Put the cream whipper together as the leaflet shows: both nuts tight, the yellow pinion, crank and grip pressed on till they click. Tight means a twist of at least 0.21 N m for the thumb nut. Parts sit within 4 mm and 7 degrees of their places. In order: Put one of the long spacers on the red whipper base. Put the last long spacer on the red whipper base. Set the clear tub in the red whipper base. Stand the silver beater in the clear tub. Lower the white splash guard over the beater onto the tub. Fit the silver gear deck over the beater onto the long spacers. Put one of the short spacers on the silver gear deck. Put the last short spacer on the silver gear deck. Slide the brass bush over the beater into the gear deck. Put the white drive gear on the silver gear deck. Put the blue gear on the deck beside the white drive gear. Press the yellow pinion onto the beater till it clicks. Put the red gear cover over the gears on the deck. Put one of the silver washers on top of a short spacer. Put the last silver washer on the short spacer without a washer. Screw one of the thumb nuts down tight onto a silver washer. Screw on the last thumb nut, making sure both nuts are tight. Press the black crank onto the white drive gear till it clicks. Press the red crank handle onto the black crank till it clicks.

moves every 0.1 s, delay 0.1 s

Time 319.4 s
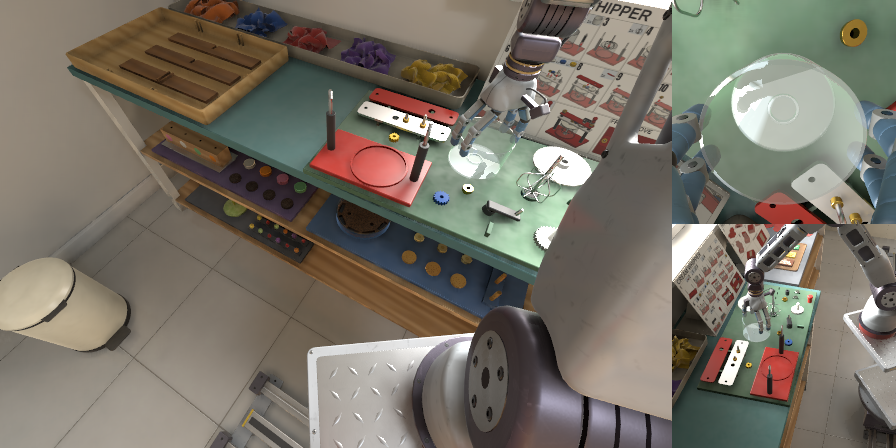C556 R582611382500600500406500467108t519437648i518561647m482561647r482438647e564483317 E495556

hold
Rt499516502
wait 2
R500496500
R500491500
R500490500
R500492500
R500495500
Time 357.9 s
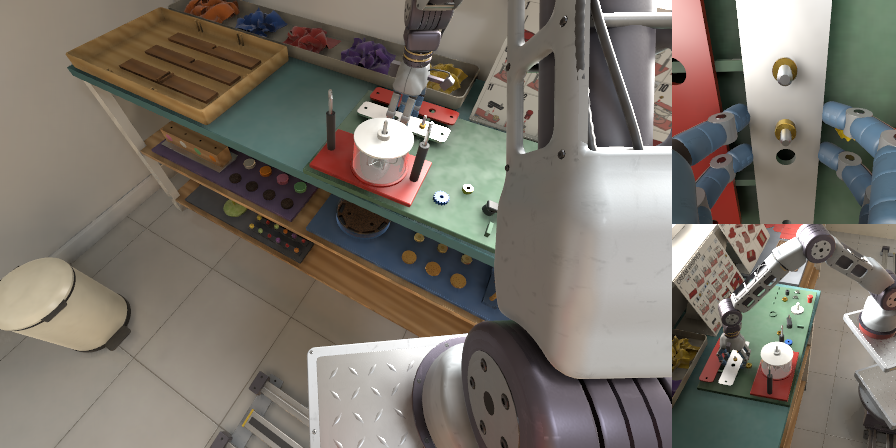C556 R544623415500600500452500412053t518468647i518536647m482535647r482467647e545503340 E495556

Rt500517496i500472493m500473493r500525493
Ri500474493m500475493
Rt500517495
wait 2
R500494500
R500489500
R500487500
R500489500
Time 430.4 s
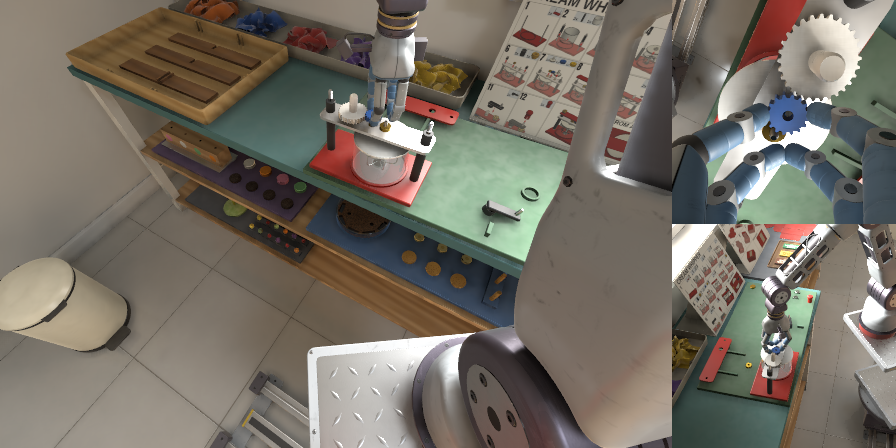C556 R524592379500600500495500600027t518482647i518525647m482506646r482494646e538474304 E495556

R500504500
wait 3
Rt500503499i500496499m500497499r500503499
Rt500501500i500499500m500499500r500501500
Rt500499500i500501500m500501500r500499500
hold
R500497500t500499500i500501500m500501500r500499500
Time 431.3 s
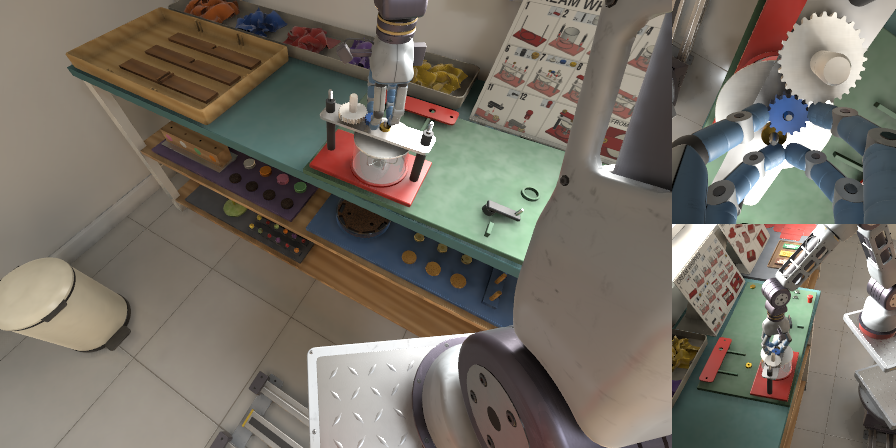C556 R524594379500600500495500600029t518482647i518526647m482507646r482493646e538474304 E495556

R500492500t500499500i500501500m500501500r500499500
R500488500t500495500i500505500m500505500r500495500
R500488501t500492500i500508500m500513500r500487500
R500492500t500490499i500510499m500519500r500481500
Rt500492500i500508500m500517501r500482501
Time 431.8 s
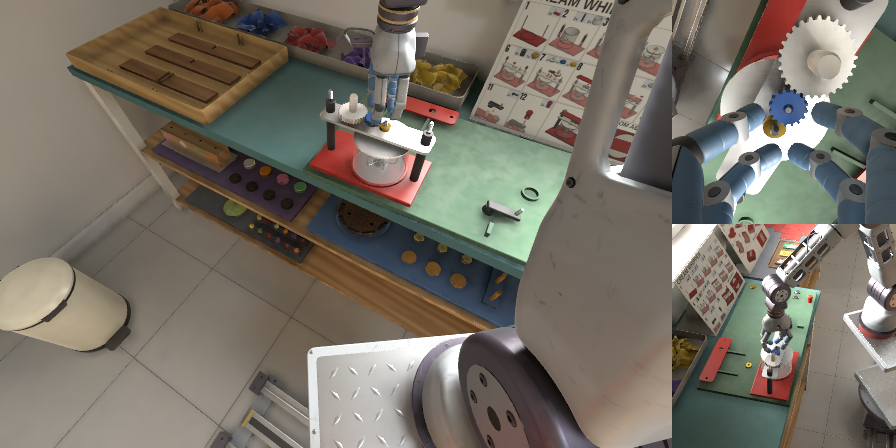C556 R524590379500600500495500600038t518476647i518531647m482513646r482488646e538473302 E495556

R500500500t500496500i500504500m500511500r500488500
Rt500499500i500501500
R500499500t500502500i500498500m500498500r500502500
R502494502t500505500i500494500
R505490507500499500500t500505500i500491500
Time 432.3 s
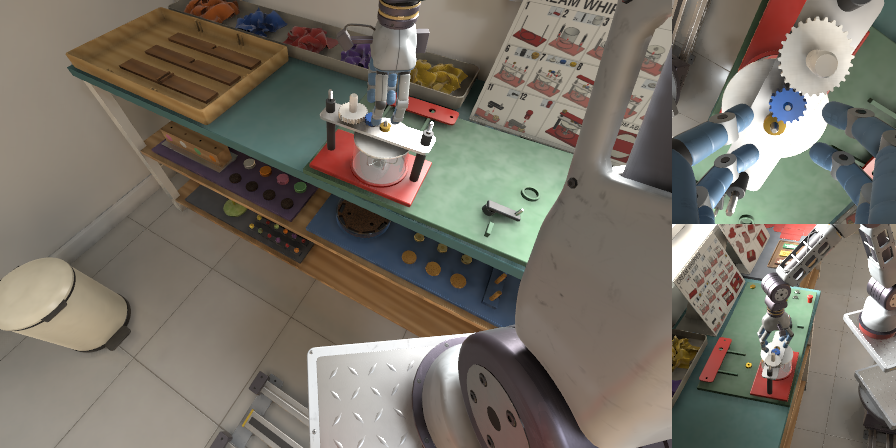C556 R524589379500600500495500600052t518470647i518537647m482529646r482471646e538473302 E495556

R513491518500496500500i500490500r500502500
R521497529500493500500t500504499i500495499m500494499r500506499
R527507536500491500500t500501500i500499500m500499500r500501500
R528516537501491500500i500498500
R524528533501493499500t500499500m500502500
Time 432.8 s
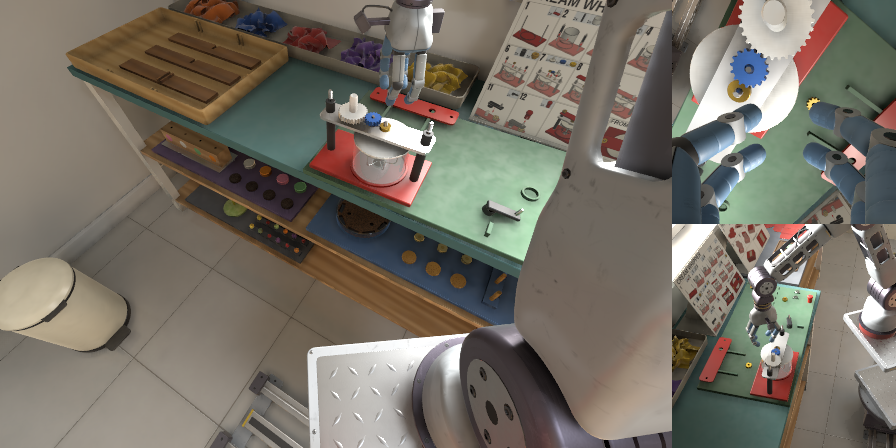C556 R532587390500600500486500599036t518476646i518528646m482523646r482477646e541477309 E495556

R519537525501494499500t500499500
R512545517500496500500m500501500r500499500
R507545510500498500500
R503540505
R502532502501499500500
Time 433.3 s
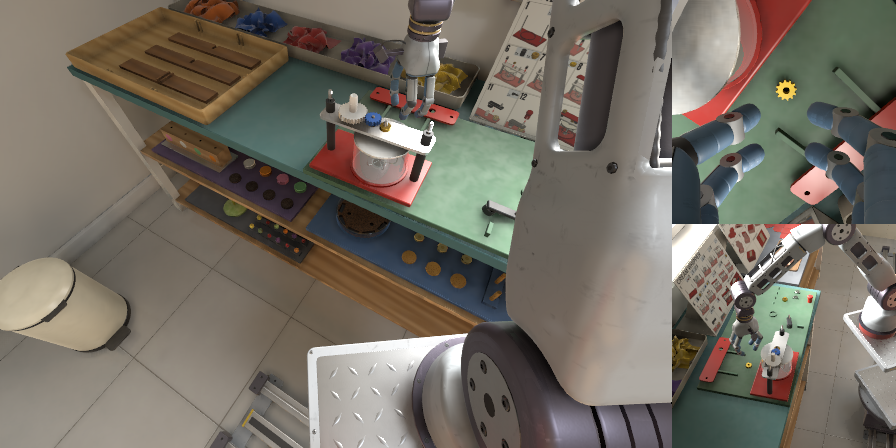C556 R541607403500600499476501597035t518475646i518526647m482525646r482475647e544489326 E495556

R501523500
R500514499
R500506499
R500502500
hold
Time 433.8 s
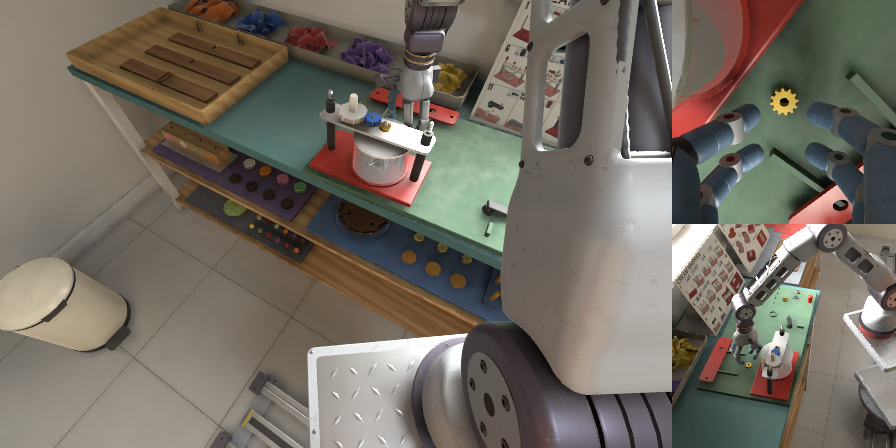C556 R542618403500600500476500597035t518475646i518526647m482525646r482475647e544493331 E495556

hold
R500504500
R499509500
R499513500
R500514500
R500512500
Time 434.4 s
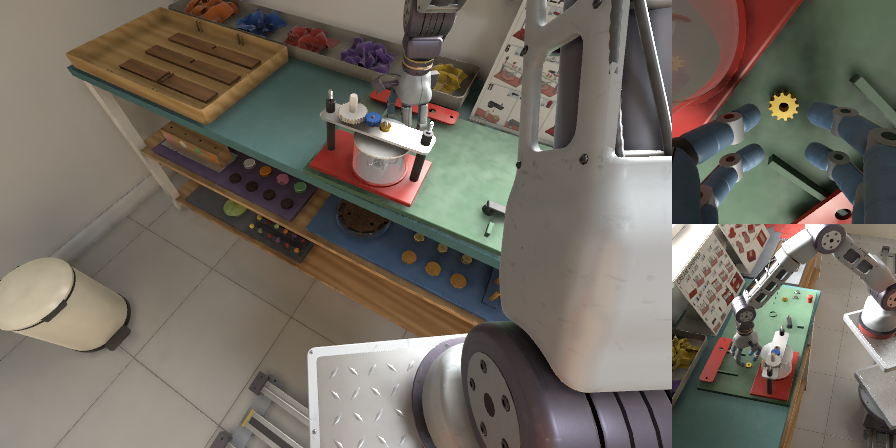C556 R541621403500600500476500597035t518475646i518526647m482525646r482475647e544495333 E495556

R500507500
hold
R500501500
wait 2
Rt500503500i500497500m500497500r500503500
Rt500504500i500495500m500495500r500505500
Rt500504500
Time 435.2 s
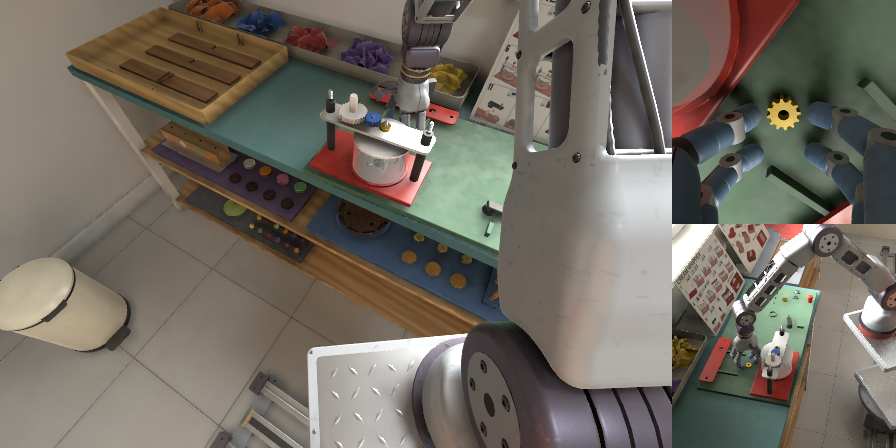C556 R541625403500600500476500597033t518476646i518525647m482524647r482475647e544497334 E495556

Rt500504500i500495500m500495500r500505500
Rt500504500i500495500m500495500r500505500
Rt500504500i500495500m500495500r500505500
R500501501t500504500i500495500m500495500r500506500
Rt500499500i500500499m500495500r500506499
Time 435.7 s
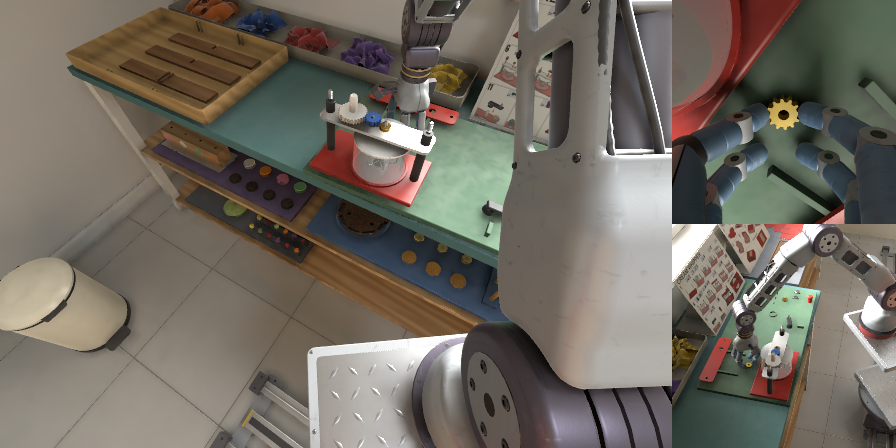C556 R541625403500600500476500597021t518482647i518519647m482516647r482479647e544497334 E495556

Rm500495500r500506500
Rm500495500r500506500
Rm500495500r500506500
Ri500501500m500495500r500507499
Ri500501501m500495500r500508499
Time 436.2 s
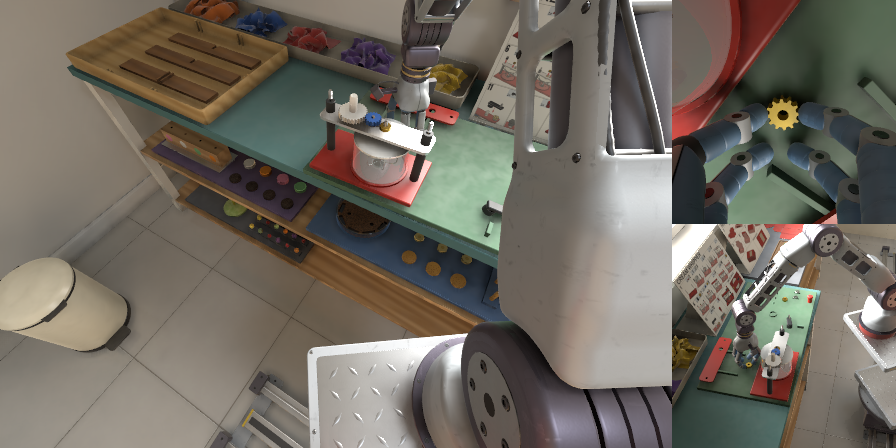C556 R541625403500600500476500597023t518480647i518519646m482509647r482483648e544497335 E495556

Rm500495500
Rr500506499
Rr500506500
Rr500506500
Ri500501500r500506500
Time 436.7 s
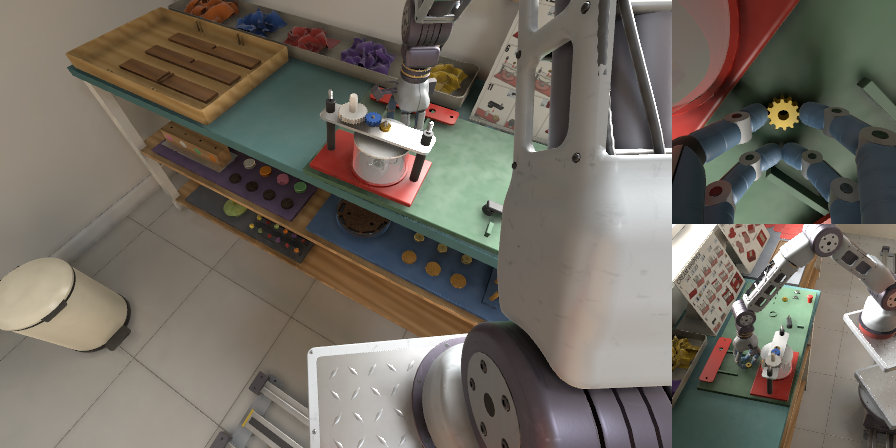C556 R541625403500600500476500597023t518481646i518520647m482505647r482491647e544497335 E495556

Rt500505499i500493498m500493497r500507497
Rt500509497i500486495m500486493r500513493
Rt500512495i500482493m500481490r500518490
Rt500511496i500484494
hold
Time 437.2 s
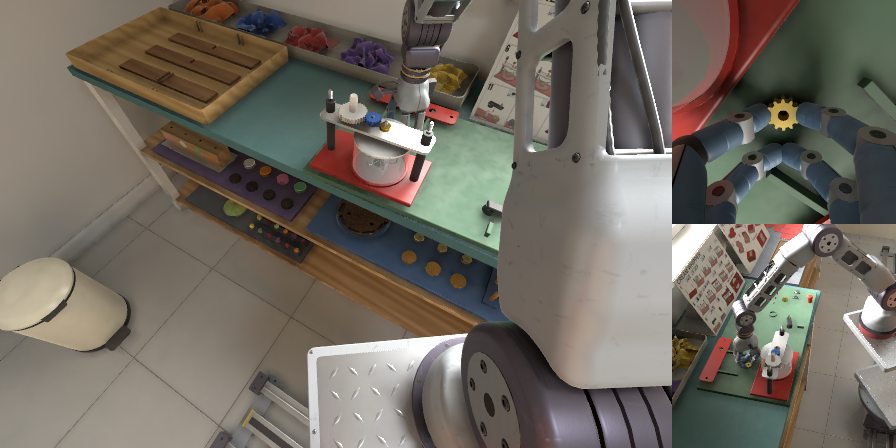C556 R541625403500600500476500597018t518483646i518517646m482503646r482493646e544497335 E495556

hold
R500496500
R500492500
R500491500
R500493500
R500495500
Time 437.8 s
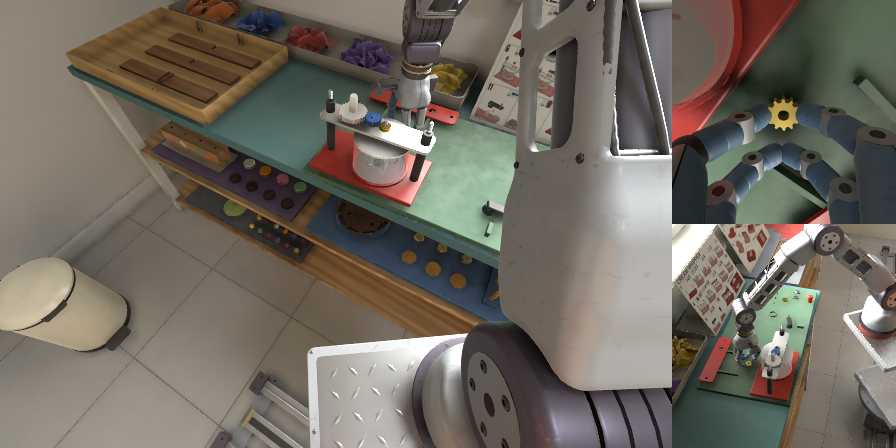C556 R541623403500600500476500597017t518483646i518517646m482503646r482493646e544496333 E495556

hold
hold
hold
R500493499
R500484499
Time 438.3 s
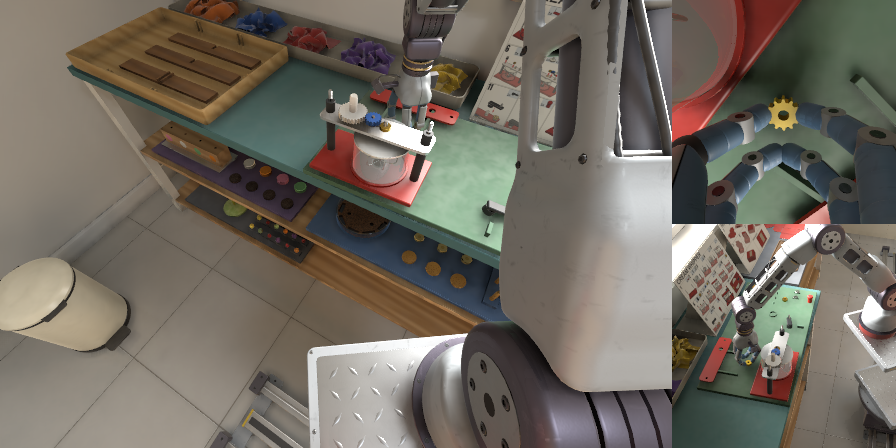C556 R541621403500600500476500597017t518483646i518517646m482503646r482493646e544495333 E495556

R500471498500501500500
R499460497500502500500
R497453494500502500500
R495454490500503500500
R492455483500506500500
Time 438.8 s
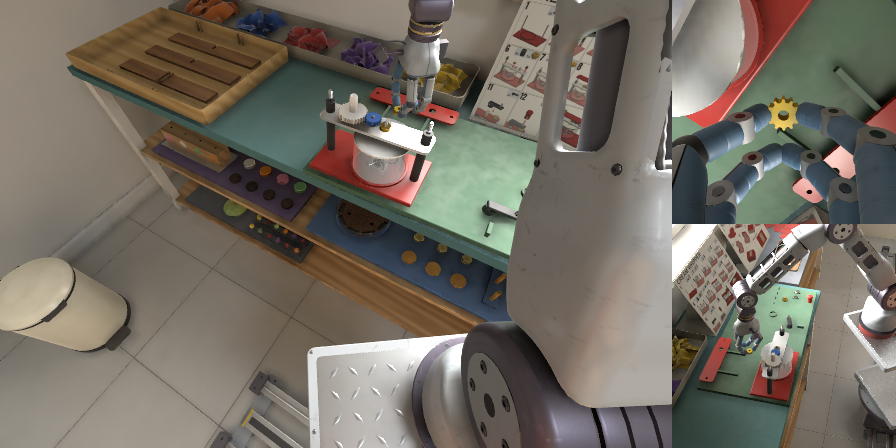C556 R541602401500600501478499598017t518483646i518517646m482503646r482493646e544487324 E495556

R490458476499508500500
R487466469499511500500
R485476463499513500500
R484486462500513500500
R486496466500512500500
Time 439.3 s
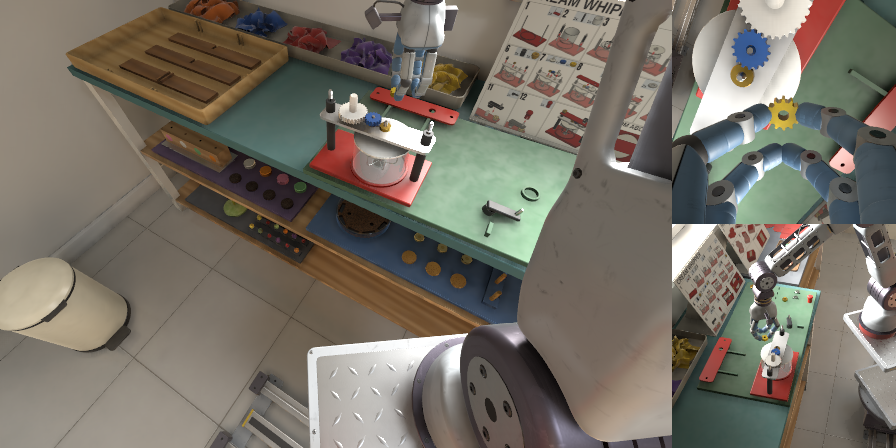C556 R534583385500600500497500600017t518483646i518517646m482503646r482493646e543474305 E495556

R490507477499508500500
R494515488499504500500
R498515495
R500511498
hold
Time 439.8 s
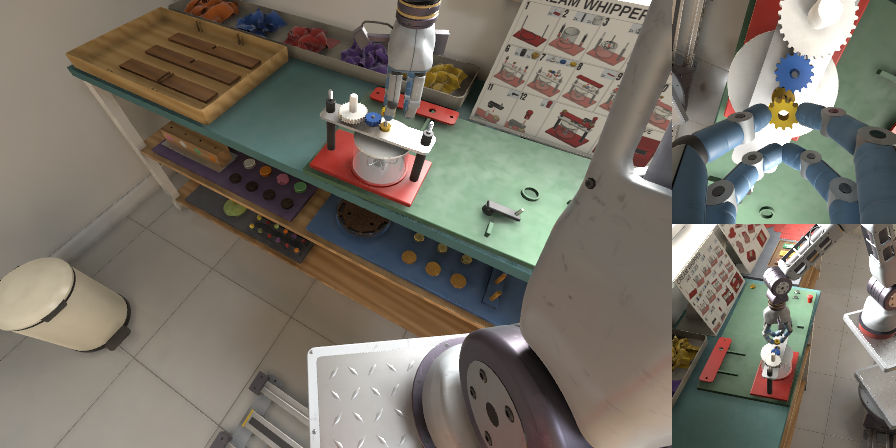C556 R530588376500600500508500600017t518483646i518517646m482503646r482493646e541471299 E495556

R500502500
hold
R500500500500501500500
hold
hold
R499504501t500513494i500481492m500479488r500520489
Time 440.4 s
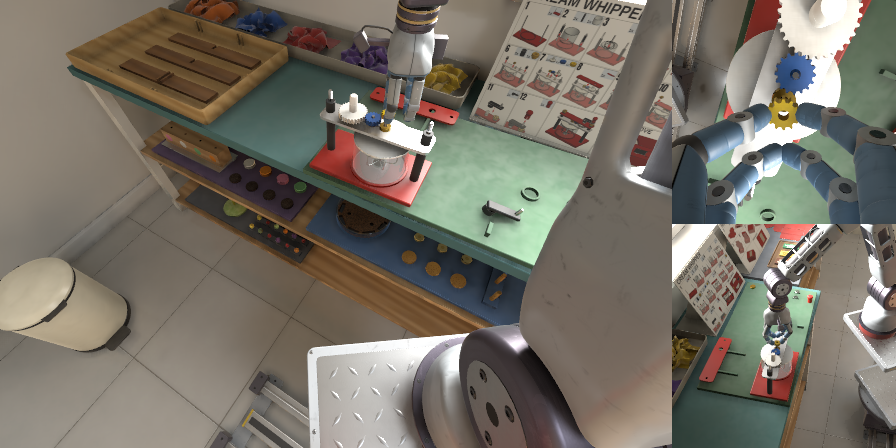C556 R530589376500600500509500600017t518483646i518517646m482503646r482493646e541472299 E495556

R499508501t500522490i500469485m500468479r500531480
R499509500t500526487i500464480m500463473r500536475
R499506500i500464479r500537474
R500504500t500526486i500464479
hold
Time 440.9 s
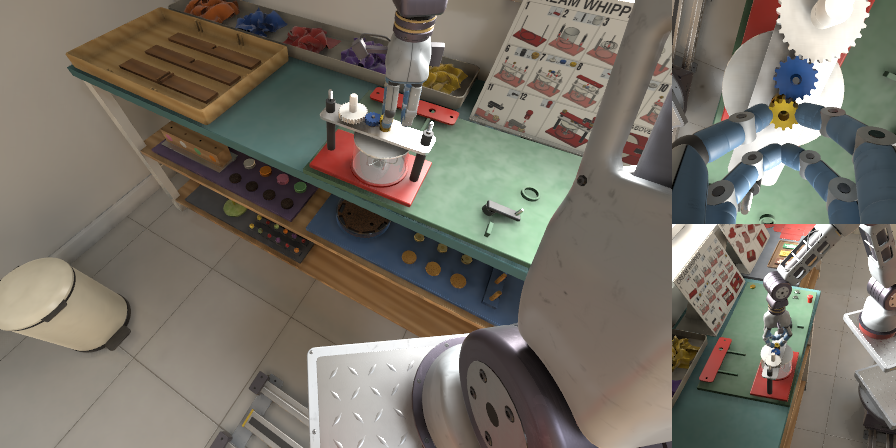C556 R530592376500600500509500600016t518484646i518516645m482502646r482493646e541472301 E495556

R500500500
hold
R500500500
R500503499
R500506499
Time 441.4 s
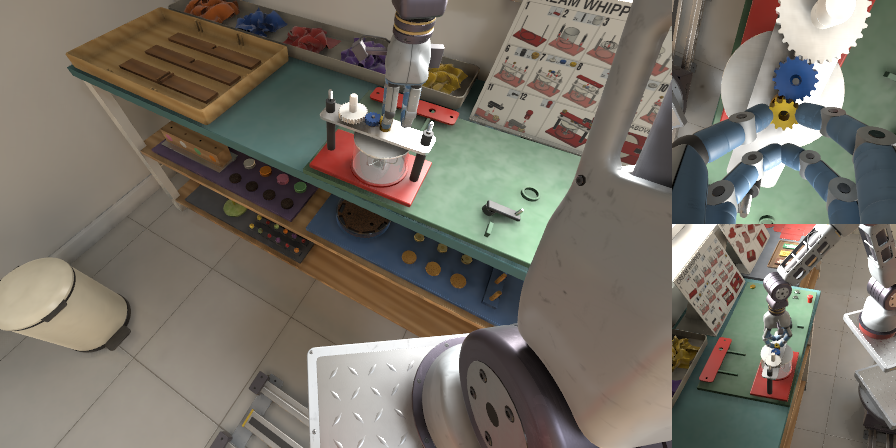C556 R530593376500600500509500600016t518485645i518516646m482502646r482493646e541473301 E495556

R500506500
R500505500
hold
hold
R500502500
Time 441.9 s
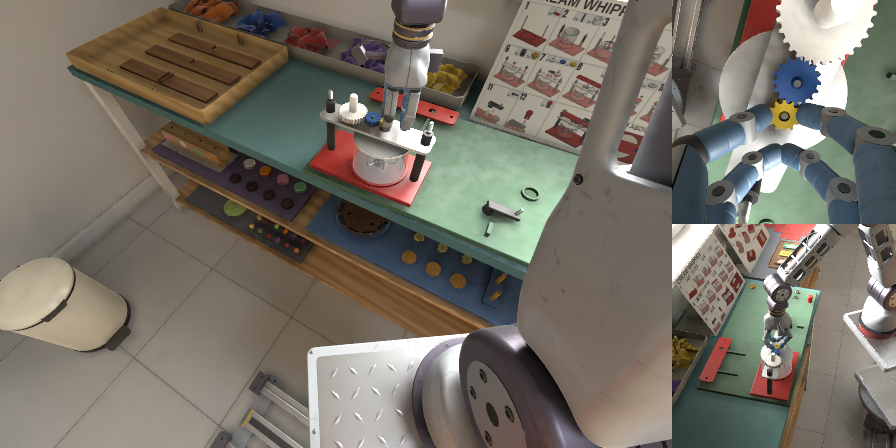C556 R530594376500600500509500600016t518485645i518516645m482502646r482493646e540473302 E495556

R500500500
R500499500
R500498500
R500498500
hold
hold
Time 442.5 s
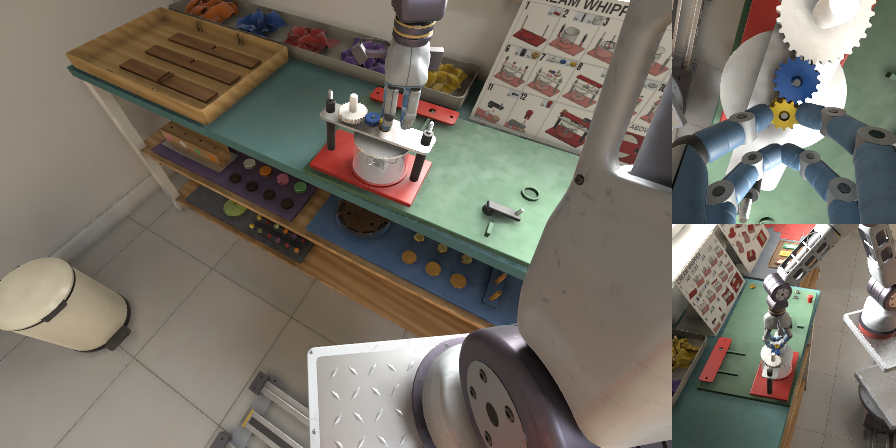C556 R530594376500600500509500600016t518485645i518516646m482502646r482493646e540473302 E495556

R500501500
R500503500
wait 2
Rt500519491i500471486m500471481r500529482
Rt500507498i500489497m500489495r500511496
Rt500499500i500500501m500500501r500500501
Ri500501500m500501500r500499500
R500498500t500500499
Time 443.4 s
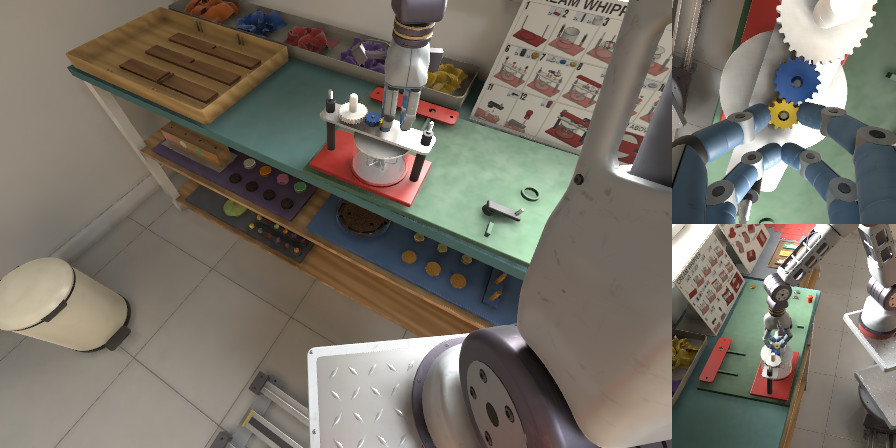C556 R530594376500600500509500600019t519483646i518518647m482504647r482491648e540473302 E495556

R500493500t500500499i500500499m500500499r500500499
R500489500t500498500i500502499m500502499r500498499
R500488500t500493500i500507499m500508499r500493499
R500491500t500489501i500510500m500515500r500486500
Rt500492501i500508501m500517500r500486500
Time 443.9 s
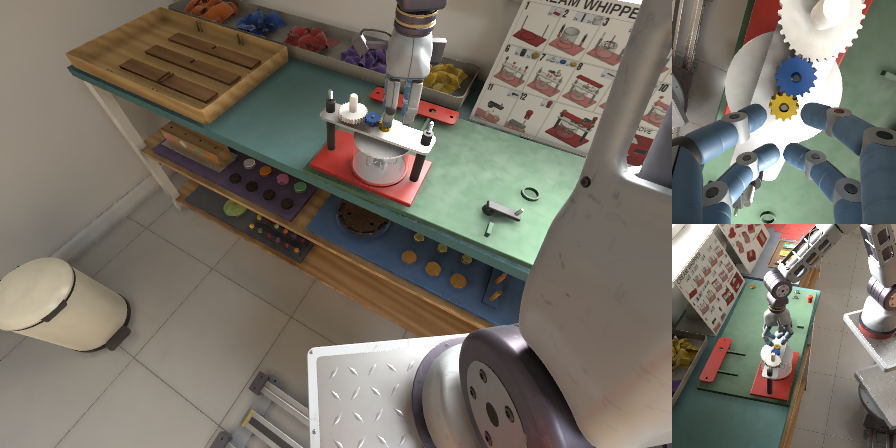C556 R530590376500600500509500600029t518478645i518522645m482509646r482487646e541472300 E495556

Ri500503501m500514501
Rt500500501i500499500
R500499501500499500500t500499500i500501500m500507500r500496500
R501494503500496500500t500495500i500505500m500508500r500493500
R503489506500492500500t500491500i500509500m500510500r500490500
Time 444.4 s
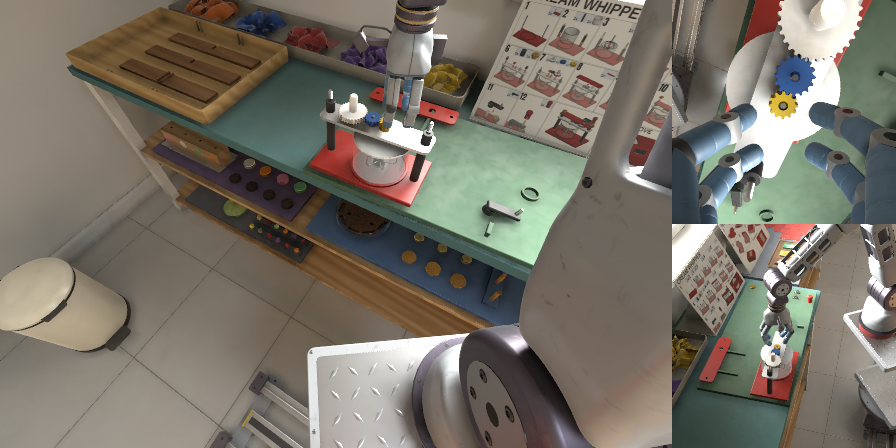C556 R530589376500600500507500600040t518471647i518528646m482526647r482474646e541472299 E495556

R506490513500481500500t500489500i500511500m500511500r500489500
R509494521500471500500m500510500r500491500
R510500525500466500500m500506500
R510503525500465500500t500499500
R510505525500465500500
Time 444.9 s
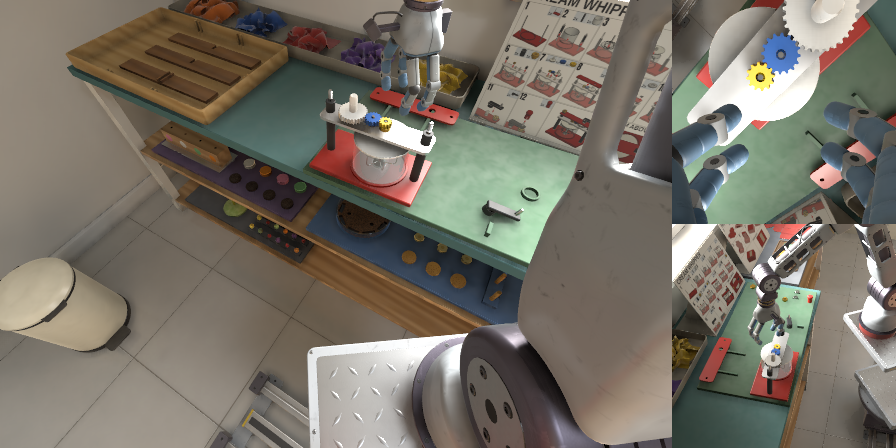C556 R534586386500600500462500592063t518460647i518539646m482539647r482461646e542474304 E495556

R511505524500465500500
R510506524500465500500
R510506525500465500500
R510506525500465500500
R510506524501465500500
